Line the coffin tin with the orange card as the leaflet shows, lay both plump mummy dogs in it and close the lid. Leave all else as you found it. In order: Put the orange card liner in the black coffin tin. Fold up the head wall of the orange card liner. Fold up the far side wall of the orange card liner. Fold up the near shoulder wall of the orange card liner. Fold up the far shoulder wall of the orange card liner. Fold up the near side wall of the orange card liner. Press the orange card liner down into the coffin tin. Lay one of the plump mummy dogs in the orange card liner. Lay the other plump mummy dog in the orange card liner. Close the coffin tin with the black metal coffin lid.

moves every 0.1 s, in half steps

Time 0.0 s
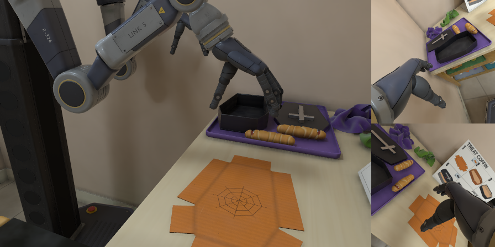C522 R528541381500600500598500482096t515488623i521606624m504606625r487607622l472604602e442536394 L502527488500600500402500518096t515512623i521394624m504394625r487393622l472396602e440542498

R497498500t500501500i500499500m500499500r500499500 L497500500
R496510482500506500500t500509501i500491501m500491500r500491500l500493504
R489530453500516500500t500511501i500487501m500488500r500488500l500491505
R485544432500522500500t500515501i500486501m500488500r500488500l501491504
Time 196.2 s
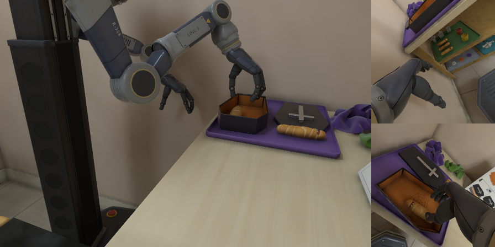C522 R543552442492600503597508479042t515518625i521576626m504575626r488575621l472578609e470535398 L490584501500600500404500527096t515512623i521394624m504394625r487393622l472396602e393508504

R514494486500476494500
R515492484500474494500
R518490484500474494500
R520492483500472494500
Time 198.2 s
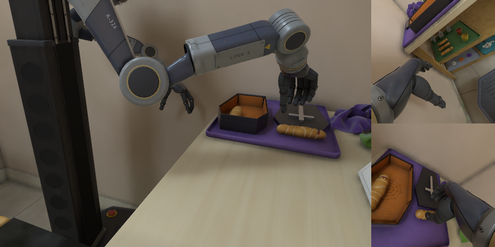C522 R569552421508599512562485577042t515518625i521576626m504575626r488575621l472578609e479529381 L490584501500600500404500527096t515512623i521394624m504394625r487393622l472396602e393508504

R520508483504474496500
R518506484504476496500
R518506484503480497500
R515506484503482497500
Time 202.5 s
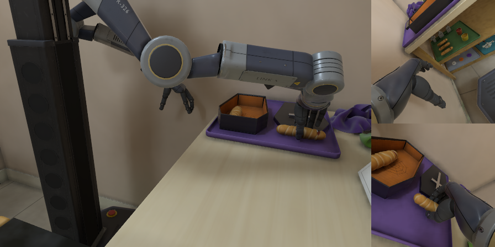C522 R576568415508598519538479590030t515522625i521567626m504568626r488567621l472567609e489520380 L490584501500600500404500527096t515512623i521394624m504394625r487393622l472396602e393507504

Rt501514496i499494497m500498498
Rt501515496r500499500
R499500501i500493499
R499502501t500512497i500492498m500497499r500498499
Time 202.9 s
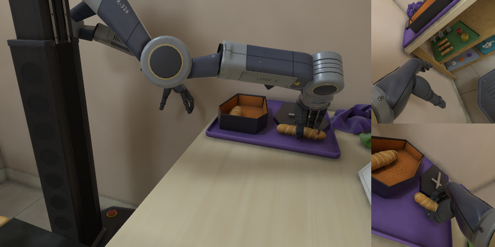C522 R576569415508598519538479590028t516525624i521568625m504568625r488566622l473564609e489520380 L490584501500600500404500527096t515512623i521394624m504394625r487393622l472396602e393507504

R497502500
R497504500i500491498
R497504500
R496506501500498500500
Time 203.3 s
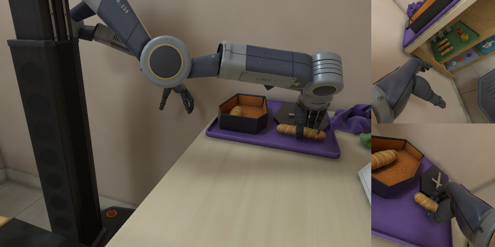C522 R576569415508598519538479590028t516525624i521567626m504568625r487565621l473564609e489520380 L490584501500600500404500527096t515512623i521394624m504394625r487393622l472396602e393507504

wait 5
Rt499512498r500499500
hold
hold
hold
R496502499
R496496499
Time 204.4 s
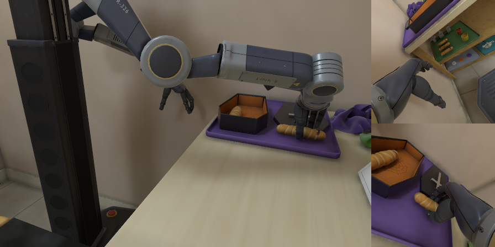C522 R576569415508598519537479590028t515525624i521567626m504568625r487566621l473564609e490520380 L490584501500600500404500527096t515512623i521394624m504394625r487393622l472396602e393508504

R496494499
R497490500t498512497i500492498m500498500r501497499
R499486499
R497486497
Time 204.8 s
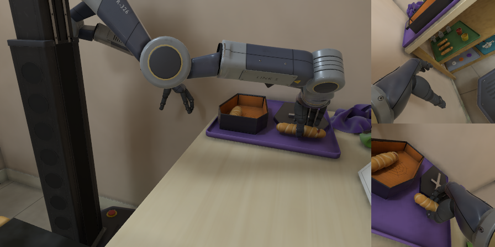C522 R576567415508598519537479591028t514524624i521567626m504568625r488566622l473564609e489520379 L490584501500600500404500527096t515512623i521394624m504394625r487393622l472396602e393507504

R499486499
R497486500
R500478500
R500474500
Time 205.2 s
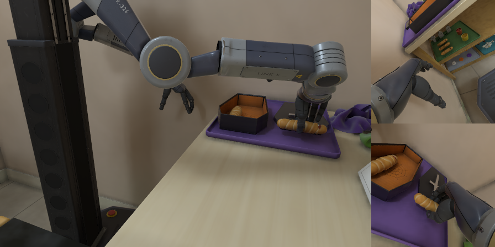C522 R576563415508598519537479591028t514524624i521567626m504568625r488566622l473564609e489520379 L490584501500600500404500527096t515512623i521394624m504394625r487393622l472396602e393507504

R500470500t500512497r500497499
R496472499
R497470497
R497470497
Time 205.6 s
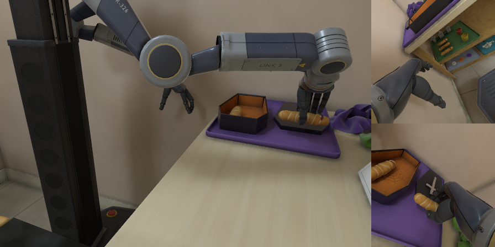C522 R576557414508598519537479591028t514524624i521567626m504568625r488566622l473564609e489519378 L490584501500600500404500527096t515512623i521394624m504394625r487393622l472396602e393507504

R497470500
R497472500
R499480499
hold
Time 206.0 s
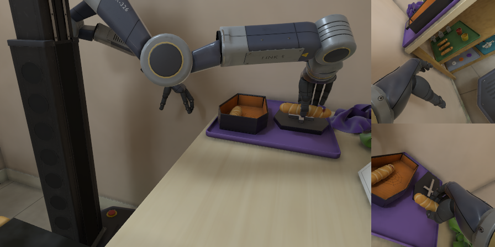C522 R576552414508598519537479591028t514524624i521567626m504568625r488566622l473564609e490519378 L490584501500600500404500527096t515512623i521394624m504394625r487393622l472396602e393507504

Rt501512497
hold
R497498503500502500500
R494498506500506500500
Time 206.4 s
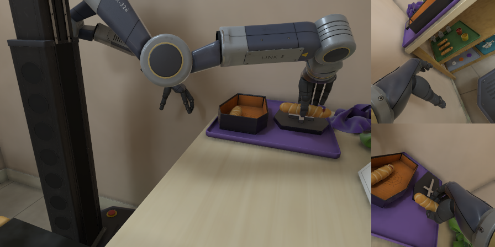C522 R576552415508598519538479590028t515524624i521567626m504568625r488566621l473564609e490519378 L490584501500600500404500527096t515512623i521394624m504394625r487393622l472396602e393507504

R492498509500510500500
R489498509500516500500
R487496510500518500500
R486494511500518500500
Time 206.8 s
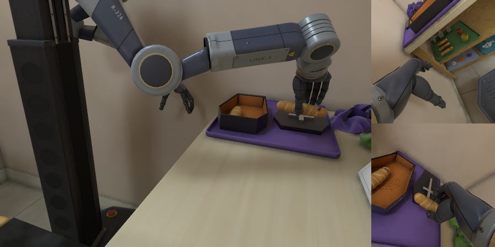C522 R574552416510598518547479586028t515524624i521567626m504568625r488566621l473564609e485523379 L490584501500600500404500527096t515512623i521394624m504394625r487393622l472396602e393507504

R486494514500520500500
R485496516500522500500
R485494516500524500500
R485494516500524500500
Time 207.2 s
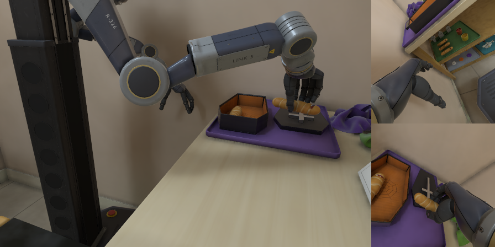C522 R571551420513598516562479575028t515524624i521567626m504568625r488566621l473564609e479529381 L490584501500600500404500527096t515512623i521394624m504394625r487393622l472396602e393507504

R486494514500524500500
R485494516500526500500
R483494517499528501500
R482494519499528501500
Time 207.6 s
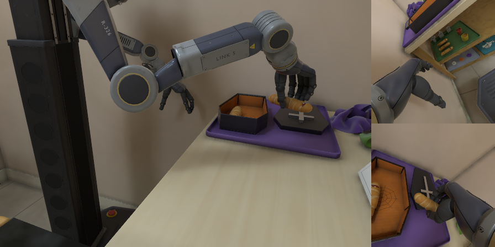C522 R568550423515598513577480561028t515524624i521567626m504568625r488566621l473564609e473533383 L490584501500600500404500527096t515512623i521394624m504394625r487393622l472396602e393508504

R483494520500528500500
R483494520500528500500
R485496519500530500500
R482498519500530500500
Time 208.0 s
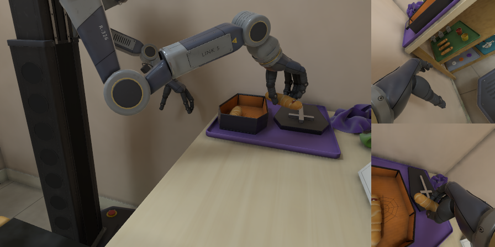C522 R565549428517598509588480543028t515524624i521567626m504568625r488566621l473564609e468536387 L490584501500600500404500527096t515512623i521394624m504394625r487393622l472396602e393508504

R479500519499530501500
R479502516499530501500
R479504516500528500500
R479504519500528500500
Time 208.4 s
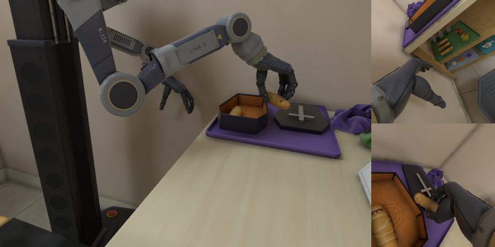C522 R561550431518598505596481522028t515524624i521567626m504568625r488566621l473564609e464538390 L490584501500600500404500527096t515512623i521394624m504394625r487393622l472396602e393508504

R478502517500528500500
R479502516500528500500
R480502514500528500500
R480504514501528501500
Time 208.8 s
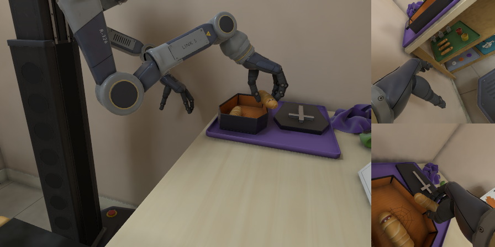C522 R557551435519598501598481501028t515524624i521567626m504568625r488566621l473564609e462538393 L490584501500600500404500527096t515512623i521394624m504394625r487393622l472396602e393508504

R480506514500526503500
R482504513499524501500
R482504513500524500500
R483504514500522500500
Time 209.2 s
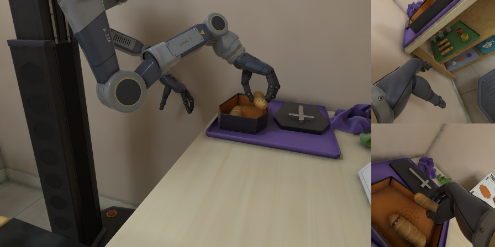C522 R553553438518598498597482483028t515524624i521567626m504568625r488566621l473564609e462538396 L490584501500600500404500527096t515512623i521394624m504394625r487393622l472396602e393508504

R485502513500520500500
R485502510499520501500
R486502509500518503500
R487500510500516500500
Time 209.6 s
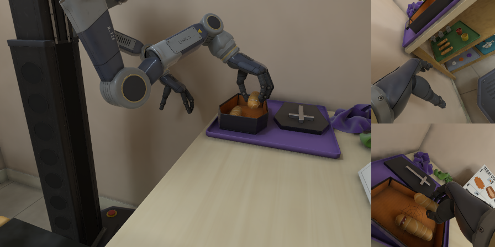C522 R550553440516599495594483469028t515524624i521567626m504568625r488566621l473564609e464537399 L490584501500600500404500527096t515512623i521394624m504394625r487393622l472396602e393508504

R490500507500514500500
R493500504500508500500
hold
hold
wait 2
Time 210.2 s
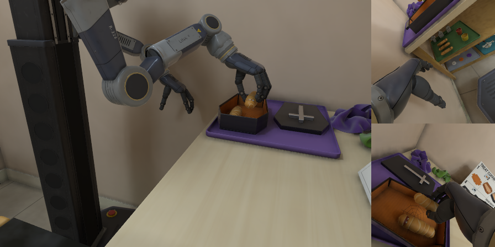C522 R549553441516598494592483464028t515524624i521567626m504568625r488566621l473564609e465537401 L490584501500600500404500527096t515512623i521394624m504394625r487393622l472396602e393508504

hold
R497502497501500501500
R499508496501500504500
R499510496501500504500
R499510496501500504500e506498494
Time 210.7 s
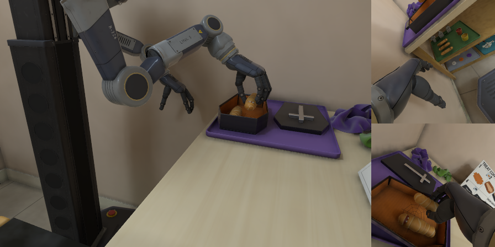C522 R549555440514599495592485464028t515524624i521567626m504568625r488566621l473564609e465537400 L490584501500600500404500527096t515512623i521394624m504394625r487393622l472396602e393508504

R500510494501498504500
R501508496501498504500
R500508497501500504500
R500508497501500504500
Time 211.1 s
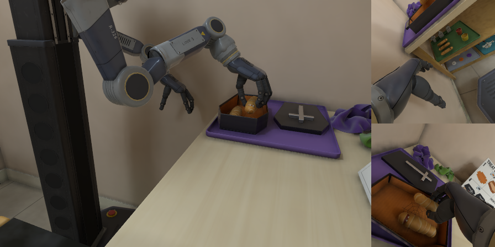C522 R550557440511599496593489465028t515524624i521567626m504568625r488566621l473564609e466536399 L490584501500600500404500527096t515512623i521394624m504394625r487393622l472396602e393508504

R499510496
R499510499
R497510500
R497510500
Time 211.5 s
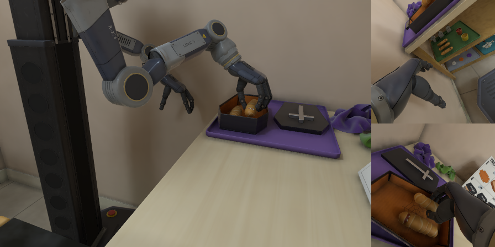C522 R550560440510599497593490465028t515524624i521567626m504568625r488566621l473564609e465537399 L490584501500600500404500527096t515512623i521394624m504394625r487393622l472396602e393508504

R497510500
R499510499
R499510499
R499510499t501511498r500496498
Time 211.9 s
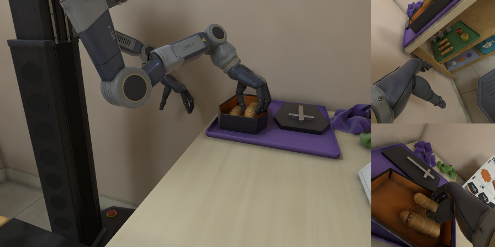C522 R550563440509599496593490465028t515524624i521567626m504568625r488566621l473564609e465537399 L490584501500600500404500527096t515512623i521394624m504394625r487393622l472396602e393508504

R497508500
R497506500
Rt500512498i499493498r500498499
hold
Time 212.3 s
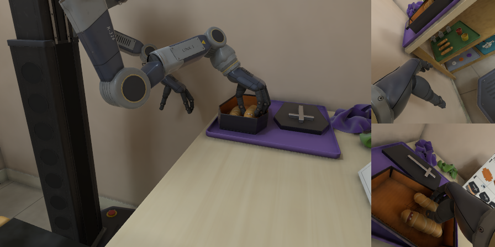C522 R550564440510599497593490465028t516524624i521567626m504568625r488565621l473564609e464537399 L490584501500600500404500527096t515512623i521394624m504394625r487393622l472396602e393508504

hold
hold
hold
R499500499
R499502499
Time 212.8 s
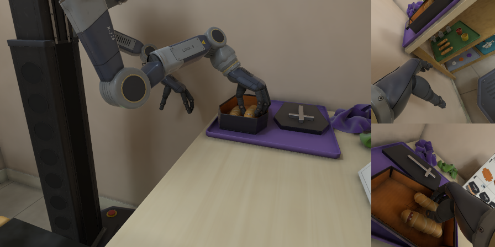C522 R550564440510599497593490465028t516524624i521567626m504568625r487565620l473564609e464537399 L490584501500600500404500527096t515512623i521394624m504394625r487393622l472396602e393508504

R499504499
R499504499
R499504499
R501504499t499512497i500492498r500499500
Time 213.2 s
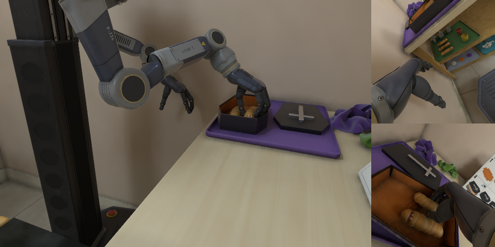C522 R550566440510599496593490465028t516524624i521567626m504567625r487565620l473564609e464537399 L490584501500600500404500527096t515512623i521394624m504394625r487393622l472396602e393508504

R501504499
R500504500500502500500
R499504499
R499502499
R499498499
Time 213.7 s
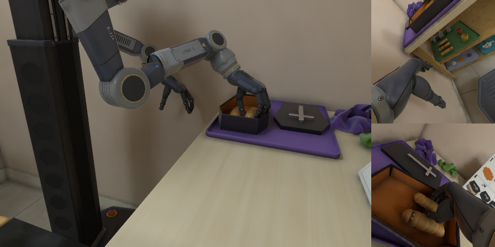C522 R550566440510599496593489464028t515524624i521567626m504567625r487566621l473564609e464537399 L490584501500600500404500527096t515512623i521394624m504394625r487393622l472396602e393508504

hold
hold
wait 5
R497500500
R494500500
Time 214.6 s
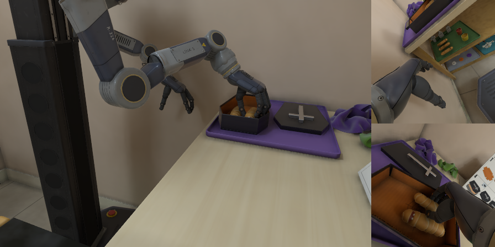C522 R550566440510599496593490464028t515524624i521567626m504568625r487566621l473564609e464537399 L490584501500600500404500527096t515512623i521394624m504394625r487393622l472396602e393508504

hold
R493500502
Rt499511498r501497499
hold
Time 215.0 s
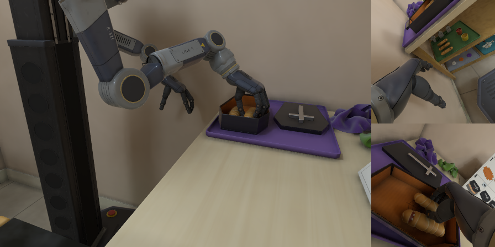C522 R549566440510599496593490464028t515524624i521567626m504568625r488566621l473564609e463537399 L490584501500600500404500527096t515512623i521394624m504394625r487393622l472396602e393508504

R497500500
R497502500
R497502500
R497502500
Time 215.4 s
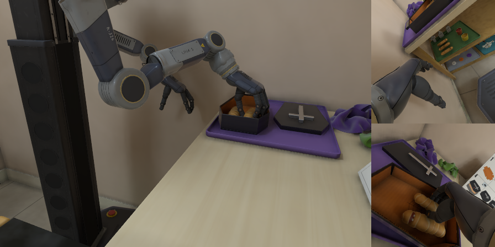C522 R549567440510599496593490464028t514524624i521567626m504568625r488566621l473564609e463537399 L490584501500600500404500527096t515512623i521394624m504394625r487393622l472396602e393508504

R496502499
R496504499
hold
R499498499
hold
